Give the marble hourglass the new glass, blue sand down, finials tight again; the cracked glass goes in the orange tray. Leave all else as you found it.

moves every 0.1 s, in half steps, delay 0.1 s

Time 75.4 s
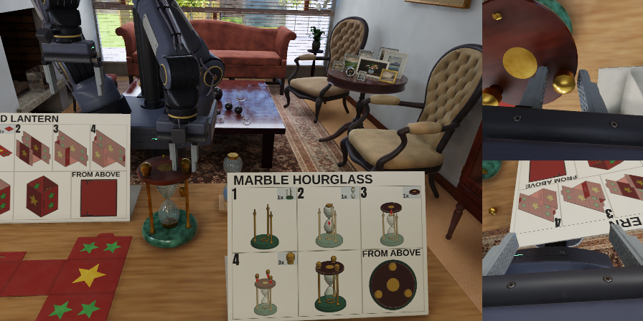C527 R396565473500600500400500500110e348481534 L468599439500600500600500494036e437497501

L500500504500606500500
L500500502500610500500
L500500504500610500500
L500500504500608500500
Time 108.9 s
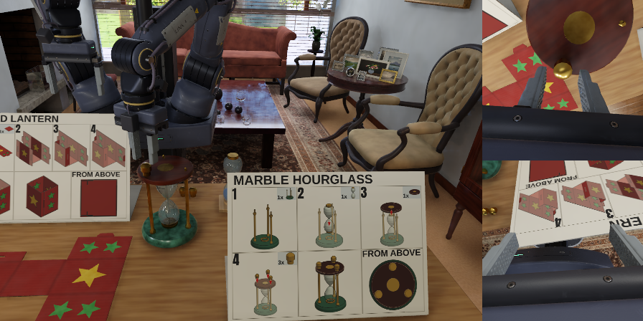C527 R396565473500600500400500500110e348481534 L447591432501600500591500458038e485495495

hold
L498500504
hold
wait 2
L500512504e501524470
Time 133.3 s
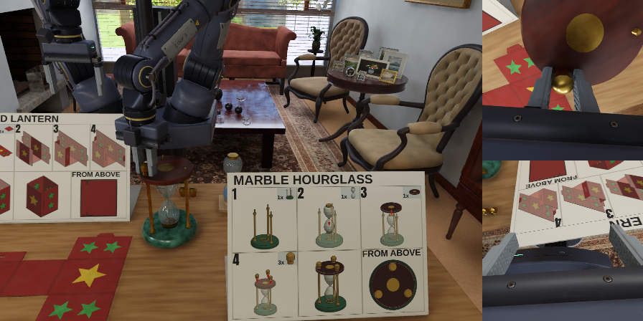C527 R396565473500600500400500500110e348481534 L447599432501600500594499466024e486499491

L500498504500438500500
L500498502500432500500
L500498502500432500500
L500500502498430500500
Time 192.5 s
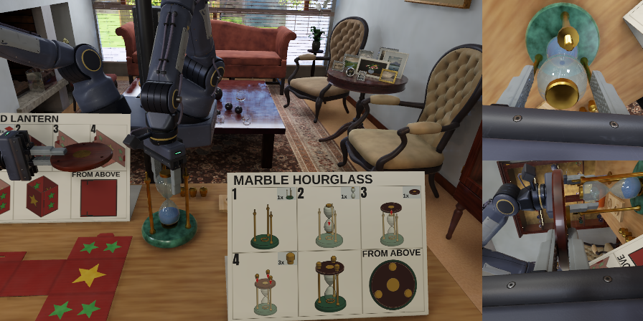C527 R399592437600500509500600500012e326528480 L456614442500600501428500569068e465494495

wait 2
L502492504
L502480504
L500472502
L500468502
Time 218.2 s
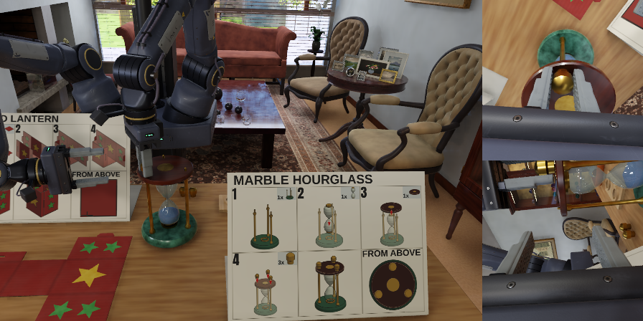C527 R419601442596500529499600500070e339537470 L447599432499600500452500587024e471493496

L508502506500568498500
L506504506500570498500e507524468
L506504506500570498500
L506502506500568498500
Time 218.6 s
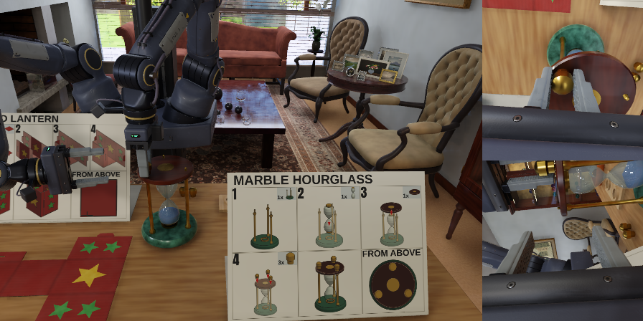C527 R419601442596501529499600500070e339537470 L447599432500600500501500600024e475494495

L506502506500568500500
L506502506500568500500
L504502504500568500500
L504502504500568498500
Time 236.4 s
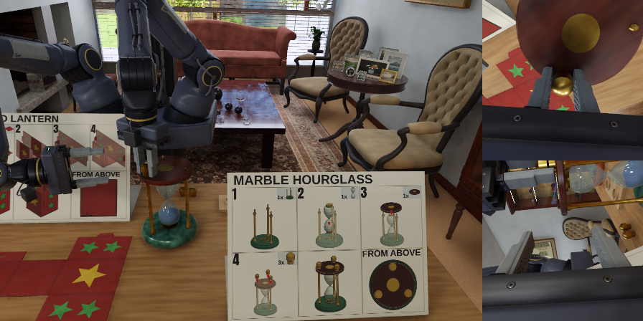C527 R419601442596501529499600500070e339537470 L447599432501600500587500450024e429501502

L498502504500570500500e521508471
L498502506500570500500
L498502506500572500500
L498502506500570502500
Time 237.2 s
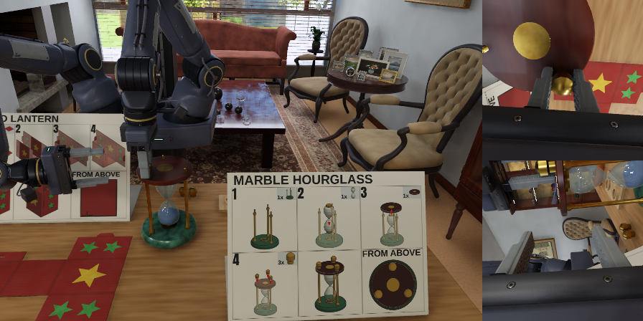C527 R419601442596501529499600500070e339537470 L447599432500600499500499400024e441495501

L504502508500570500500
L504502508500572500500
L504502508502570500500
L504502508502570500500e517518467
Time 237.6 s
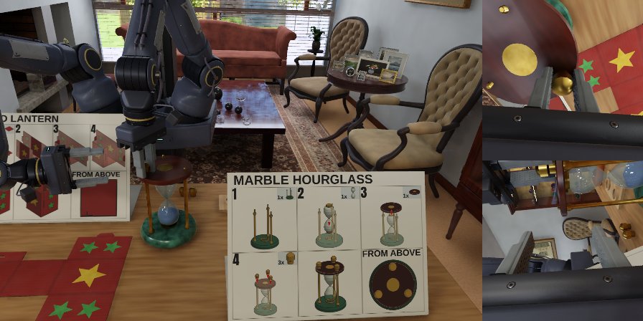C527 R419601442596500529499600500070e339537470 L447599432500600499449499414024e448493500

L504502508502570500500
L506502508500572498500
L506502506502572498500
L506504506502570498500
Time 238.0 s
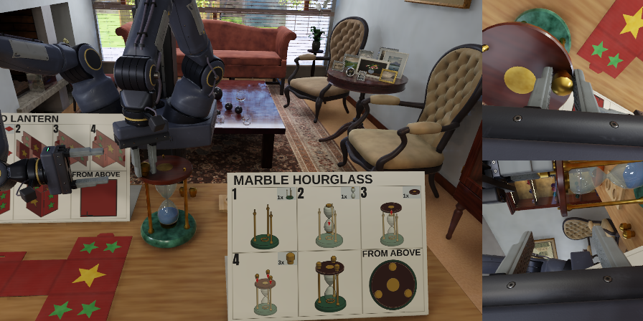C527 R419601442596500529499600500070e339537470 L447599432499600499413499451024e453492499

L506504508502570498500
L508502508502568500500
L510502508502570500500
L510504508502570498500
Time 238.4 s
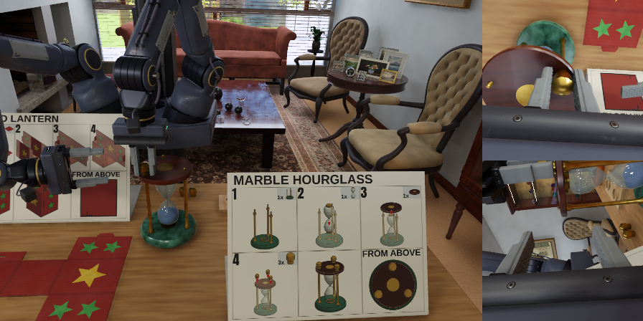C527 R419601442596500529499600500070e339537470 L447599432499600500400499501024e459492498

L508504506500570498500
L508504506500572498500
L508504506500572498500
L508504506500570498500
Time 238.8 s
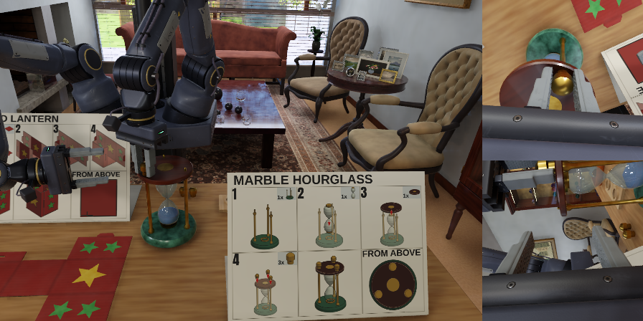C527 R419601442596500529499600500070e339537470 L447599432499600500414499551024e465492497

L510504506500570498500
L510504506500570498500
L510504506500568498500
L510504506502570498500
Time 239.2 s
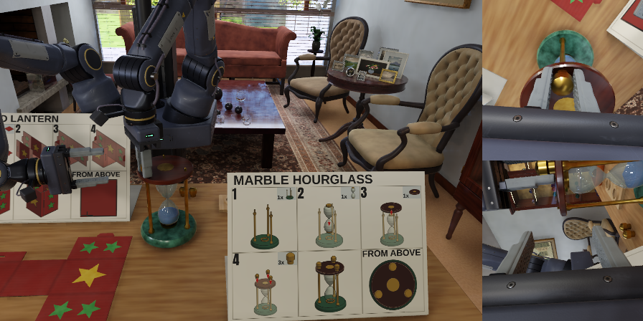C527 R419601442596500529499600500070e339537470 L447599432499600500451500587024e470493496

L508504504502566498500e505524468
L508504504500542498500
hold
hold
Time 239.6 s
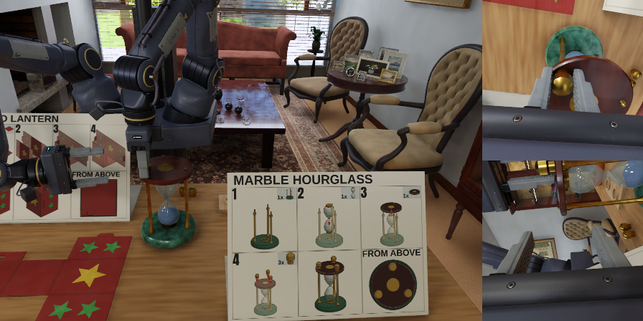C527 R419601442596500529499600500070e339537470 L447599431499600500487500599024e473494495

L506504506
L504504506
L502504506
hold
L502502506
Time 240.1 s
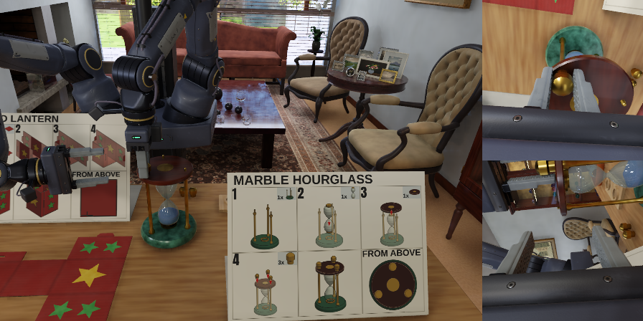C527 R419601442596500529499600500070e339537470 L446599431500600500488500599024e473494494

L504502506
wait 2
L504502506500512500500
L504502506500526500500
L504502506500532500500
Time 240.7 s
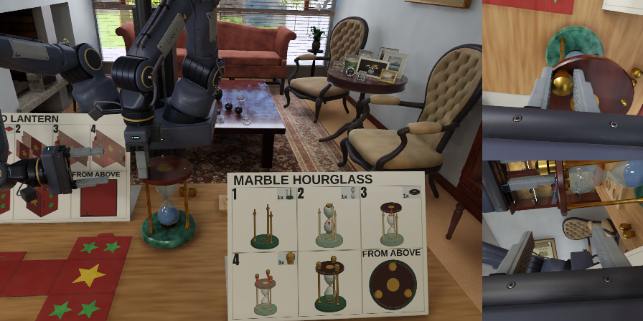C527 R419601442596501529499600500070e339537470 L446599431500600500491500600024e473494494

L504502506500532500500
L504502506500530500500
L504502506500532500500
L504502506500532500500
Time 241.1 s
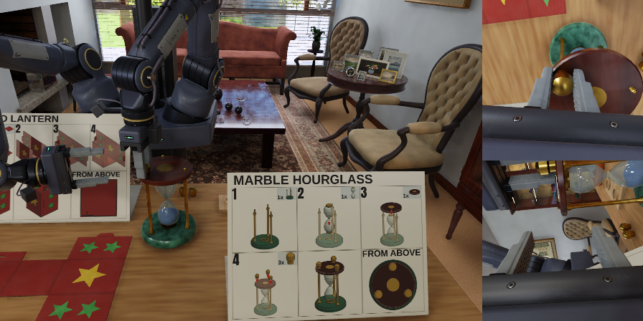C527 R419601442596501529499600500070e339537470 L446599431500600500515500599024e475495494

L504502506500530500500
L504502506500530500500
L504500506500530500500
L506500506500518500500
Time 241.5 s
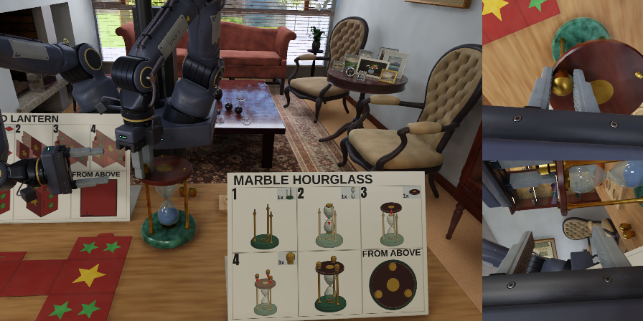C527 R419601442596501529499600500070e339537470 L446600431500600500538500593024e477495493

hold
hold
hold
L504502506500514498500
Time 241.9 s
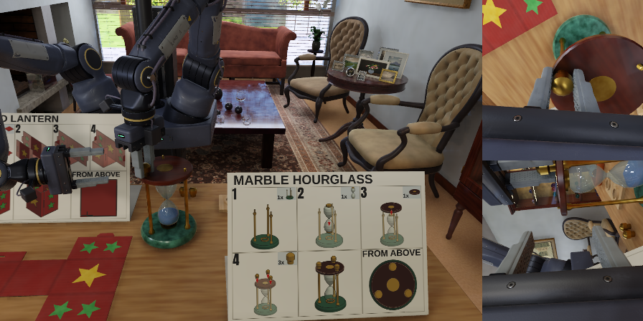C527 R419601442596501529499600500070e339537470 L446599431500600500545500589024e478495493

L504502506500526498500
L504502506500530500500
L504502506500532500500
L504502506500532500500
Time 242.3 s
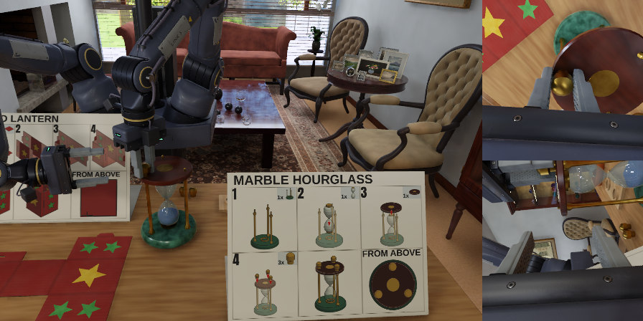C527 R419601442596501529499600500070e339537470 L446600432500600500561500579024e479496493

L504502506500530500500
L504502506500518500500
L504502504500506500500
hold
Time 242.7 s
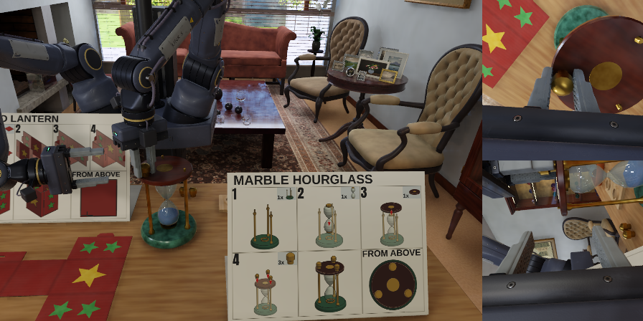C527 R419601442596501529499600500070e339537470 L446600432500600500574500567024e481497492

hold
L504502506500510500500
L504502506500522500500
L504502506500526500500
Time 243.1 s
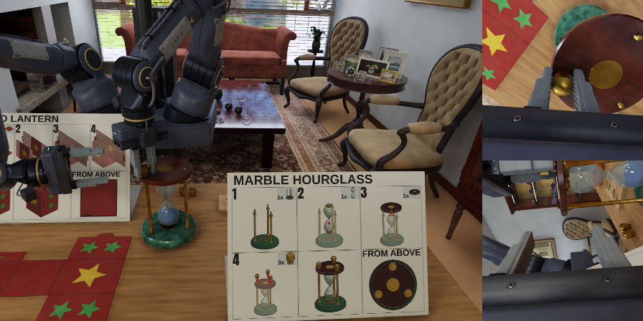C527 R419601442596501529499600500070e339537470 L446600432500600500578500563024e481497492

L504502506500524500500
L504502506500514500500
hold
hold
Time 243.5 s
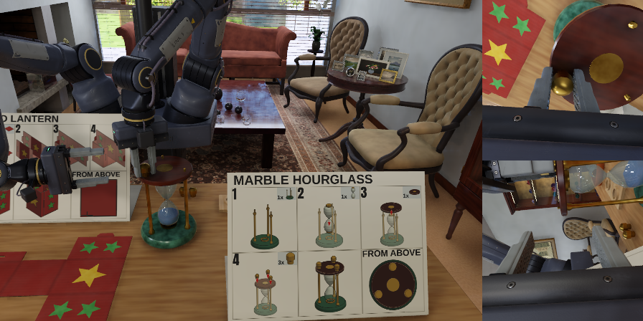C527 R419601442596501529499600500070e339537470 L446600432500600500586500552024e482497492

L504502506500512500500
L504502506500522500500
L504502506500526500500
L504502506500526500500
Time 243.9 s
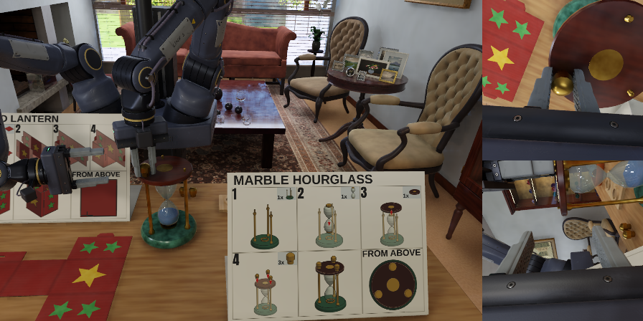C527 R419601442596501529499600500070e339537470 L446600432500600500591500542024e483498492

L504502506500516500500
hold
hold
L504502506500512500500
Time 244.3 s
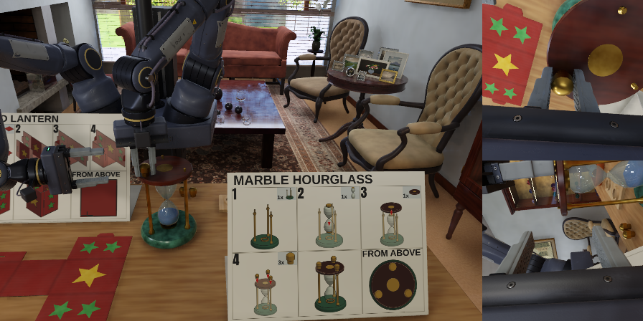C527 R419601442596501529499600500070e339537470 L446600432500600500594500534024e484498491

L504502506500524500500
L504502506500528500500
L504502506500526500500
L504502504500516500500
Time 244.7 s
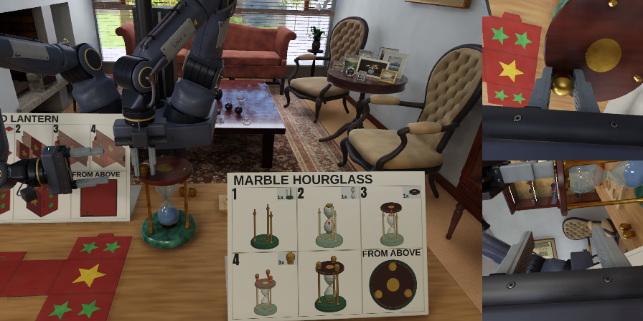C527 R419601442596501529499600500070e339537470 L446600432500600500598500519024e485498491

hold
L504502504
hold
L504502504500504500500
L504502504500512500500
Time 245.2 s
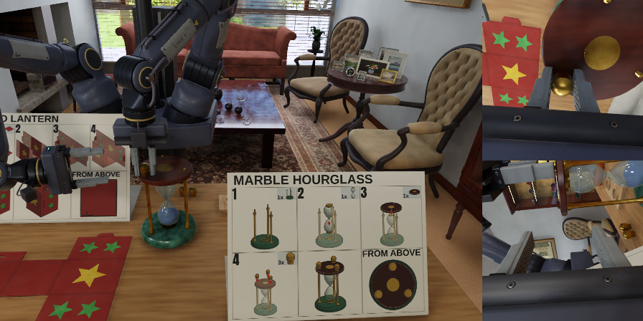C527 R419601442596501529499600500070e339537470 L446600432500600500599500514024e486499491

L504502504500520498500
L504502504500524498500
L504502506502524500500
L504502506502516500500
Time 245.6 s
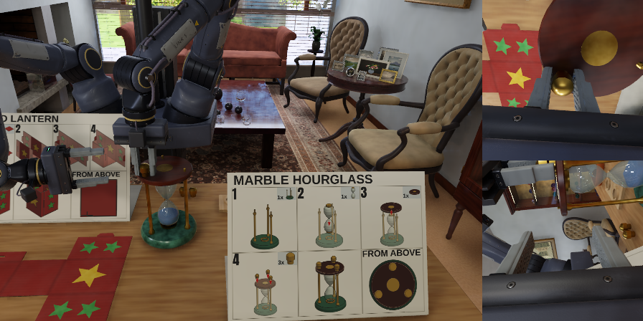C527 R419601442596501529499600500070e339537470 L446600432501600499600499503024e486499491

hold
hold
L504502504500500500514
hold
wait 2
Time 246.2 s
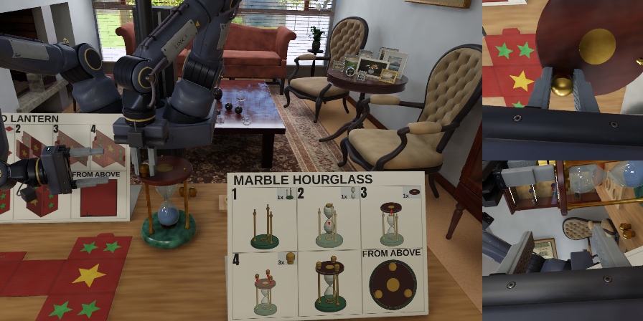C527 R419601442596501529499600500070e339537470 L446600432500600500600500496024e487499491

hold
hold
L500498504
L500480502
L500462502
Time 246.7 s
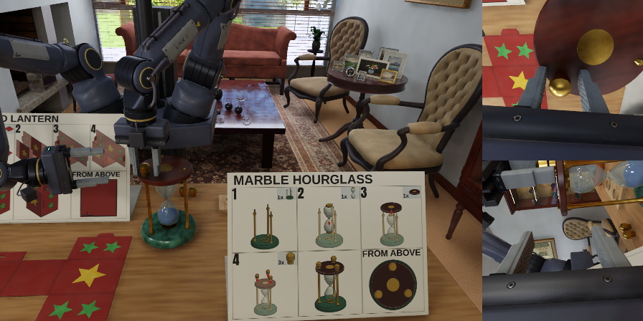C527 R419601442596501529499600500070e339537470 L447600432500600500600500496038e487499491

L500454504
L500458504
L500474502
L500492504
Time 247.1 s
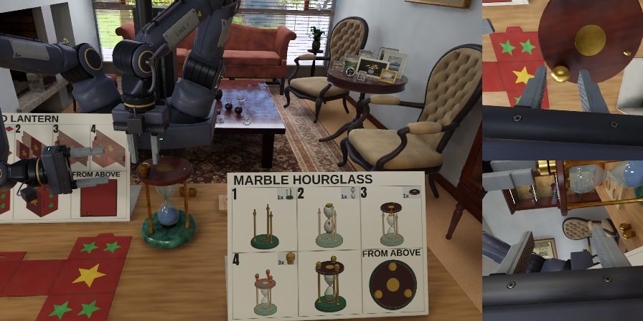C527 R419601442596501529499600500070e339537470 L447591432500600500600500496038e488497494

L500500504
hold
L502500506500496500500
L505498520500468500500
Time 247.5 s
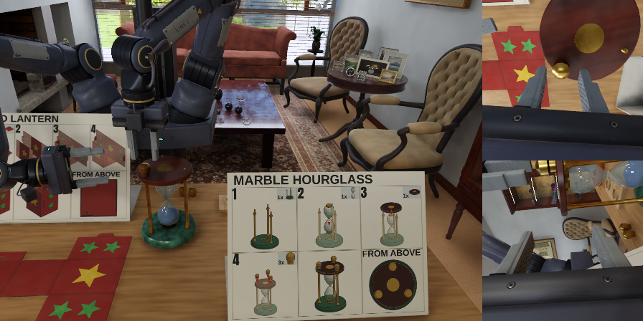C527 R419601442596501529499600500070e339537470 L447589432500600500600500496038e488496495

L511494534500436500500
L513492538498422500500
L511492538500420500500
L511492538500420500500
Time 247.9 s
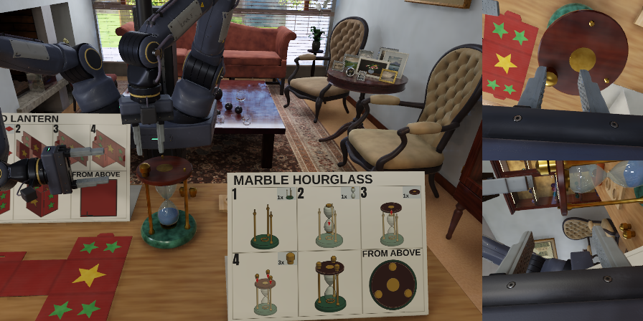C527 R419601442596501529499600500070e339537470 L449588439500600500591500541038e488492500

L513492540500420500500
L515490541500420500500
L513490540502422500500e484492509
L512492542502420498500
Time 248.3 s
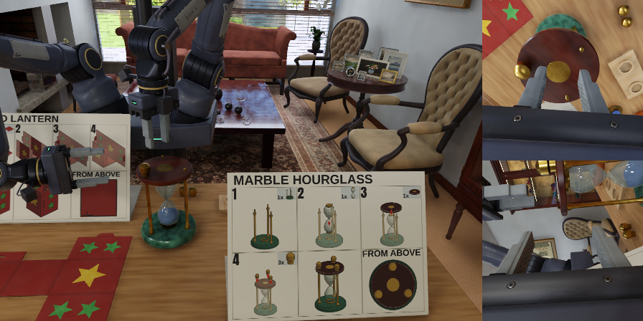C527 R419601442596501529499600500070e339537470 L451586445500600500558500581038e487488508

L512496542500420498500
L514500543500422500500
L514504545500422500500
L514508547500424500500
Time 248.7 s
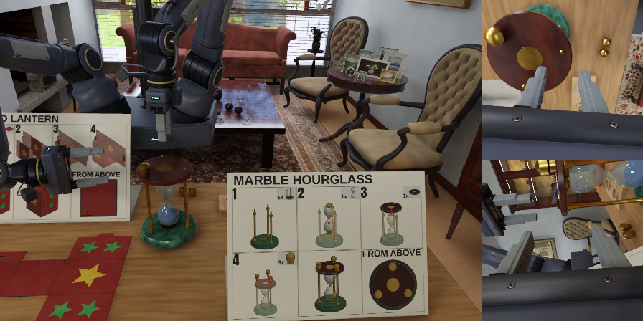C527 R419601442596501529499600500070e339537470 L455585455500600500495500600038e487484517

L514510549500426500500
L516512549500424500500
L516514549500424500500
L514514547502426500500
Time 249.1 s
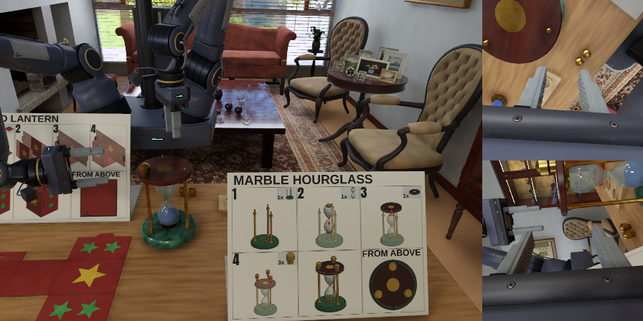C527 R419601442596501529499600500070e339537470 L458588465500600500442500582038e488482524

L514512547502424500500
L516512547500424500500
L516512547500426500500
L514516545500424500500
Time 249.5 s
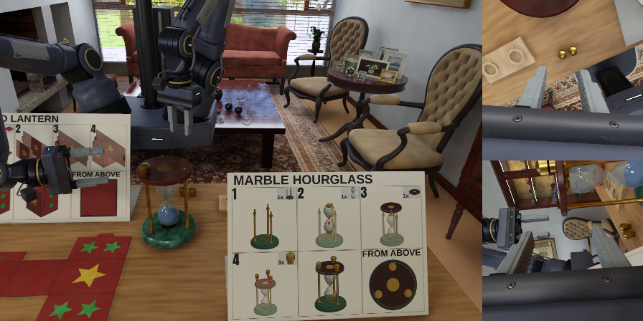C527 R419601442596501529499600500070e339537470 L462590474499600500407499538038e490481531

L513520538500426500500
L509528530500426500500
L505534524500428500500
L501540516500430500500
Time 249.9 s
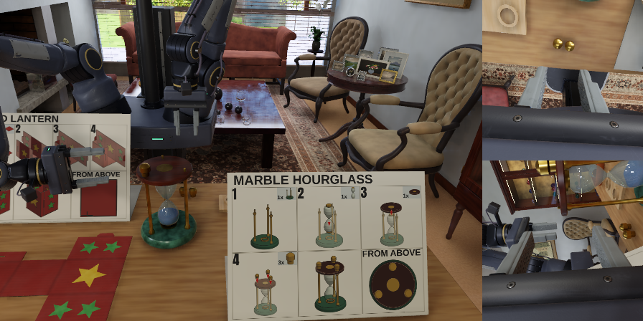C527 R419601442596501529499600500070e339537470 L464595481499600500401499484038e491481534

L500542512500432500500
L502544510500432500500
L504546510500432500500
L504546508500430500500
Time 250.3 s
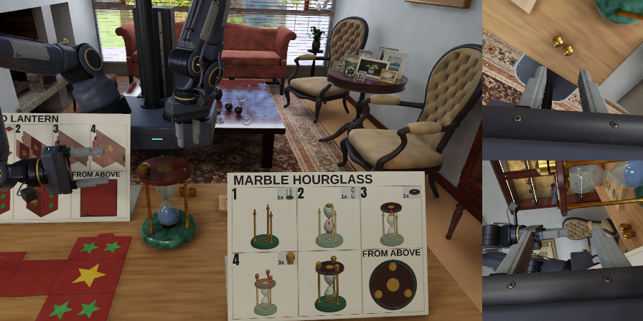C527 R419601442596501529499600500070e339537470 L464603483499600500418499443038e486481527

L504546508500432500500e437514428
L504546508500430500500
L504546508500430498500
L504548510500432500500
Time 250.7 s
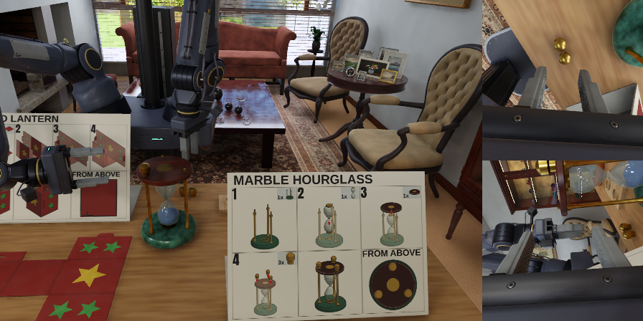C527 R419601442596501529499600500070e339537470 L465615484500600500463500407038e474482517

L502552510500436500500
L504558508500460500500
L504564504
L504568504
